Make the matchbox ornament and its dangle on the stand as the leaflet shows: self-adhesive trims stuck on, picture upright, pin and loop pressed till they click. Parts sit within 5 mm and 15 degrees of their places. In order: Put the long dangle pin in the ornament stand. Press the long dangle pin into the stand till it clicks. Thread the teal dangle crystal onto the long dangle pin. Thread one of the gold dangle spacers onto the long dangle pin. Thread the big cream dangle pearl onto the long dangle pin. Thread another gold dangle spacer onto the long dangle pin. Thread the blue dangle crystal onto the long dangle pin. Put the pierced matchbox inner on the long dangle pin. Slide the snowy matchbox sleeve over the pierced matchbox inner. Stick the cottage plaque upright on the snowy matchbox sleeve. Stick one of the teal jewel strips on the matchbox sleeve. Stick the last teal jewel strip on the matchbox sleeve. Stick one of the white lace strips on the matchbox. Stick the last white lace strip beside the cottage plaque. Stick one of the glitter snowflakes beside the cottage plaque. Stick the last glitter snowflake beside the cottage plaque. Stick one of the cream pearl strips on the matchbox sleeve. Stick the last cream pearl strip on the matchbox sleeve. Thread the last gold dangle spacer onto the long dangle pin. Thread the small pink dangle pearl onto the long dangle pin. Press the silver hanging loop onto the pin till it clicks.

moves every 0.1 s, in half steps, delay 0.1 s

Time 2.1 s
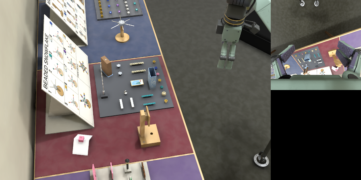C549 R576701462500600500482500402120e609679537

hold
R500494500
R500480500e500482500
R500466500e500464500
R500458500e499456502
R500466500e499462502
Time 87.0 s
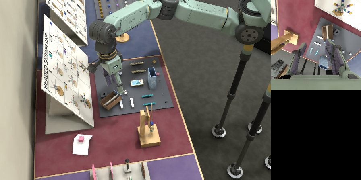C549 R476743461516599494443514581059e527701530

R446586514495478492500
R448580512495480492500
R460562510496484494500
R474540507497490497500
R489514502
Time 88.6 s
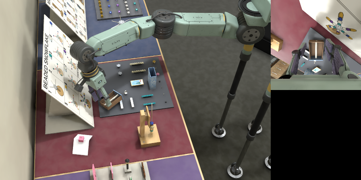C549 R465765464522597492433521571059e525713521

R503518497
R503514499
R502508501
hold
hold
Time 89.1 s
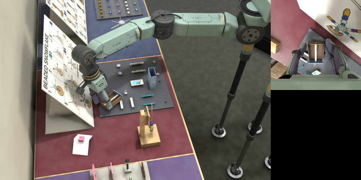C549 R465768464522597492433521571059e525714522

R500500500500500500487
hold
hold
hold
hold
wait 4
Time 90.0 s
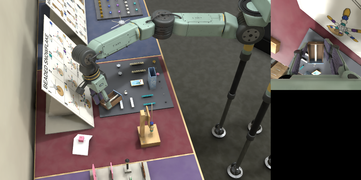C549 R465768464522597492433521571051e525714522

hold
R500492500
R500480500499500502500
R503462497499502504500
R506450496497504507500
R512440490494506517500
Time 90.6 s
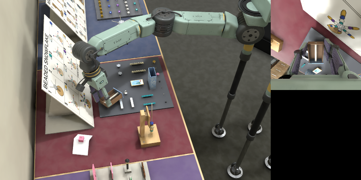C549 R466761463519598491433520572051e525711524

R518438486490510526500
R526436482486512531500
R529438481486514531500
R530440482486514531500
R533440480485514533500e521474564
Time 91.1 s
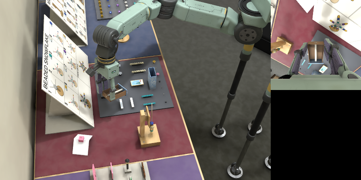C549 R473745459490598480437510577051e529702544

R535440481485514533500
R537440482487514534500
R537442482487512534500
R539442483487512534500
R539444483487514534500
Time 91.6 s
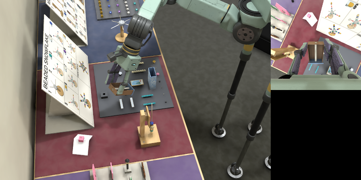C549 R482729454458586472446501584051e535693556

R541446481487514534500e519468518
R542448480487514534500e506492507
R543448482487514534500e501498498
R543452482487514534500e498494493
R544452480487514534500e493496480
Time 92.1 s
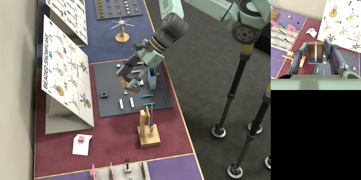C549 R493715450431565470457496590051e537688557

R545454478487514534500e491492469
R546458475487514534500e485496456
R543464471489514534500e481498442
R543472465487514536500e485490428
R540482457487514536500e491476415
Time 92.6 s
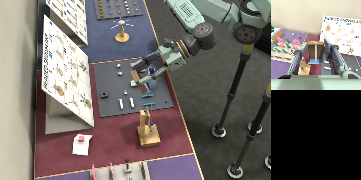C549 R505705443411537474470496595051e533687545

R540488451489514534500
R538494446489514534500
R533498446489514530500e510468390
R524500458491510522500e513474415
R516500474494506515500
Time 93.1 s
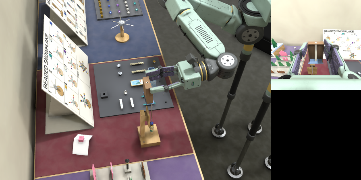C549 R514703430402508483482499598051e534679520

R507502488497502507500
R501502496
hold
hold
hold
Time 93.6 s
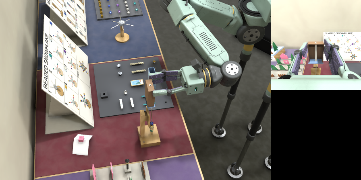C549 R515703428402505483483500599051e535679517

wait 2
R504504501
R508508501
R510514502500502500500
R510518502
R506520502
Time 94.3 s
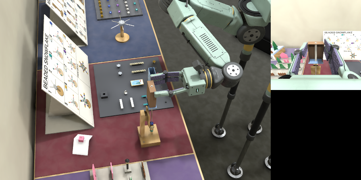C549 R517706429401505484484500599051e534681515

R504518501
R504520500
R505526498
R505526498
R503520499e501500492
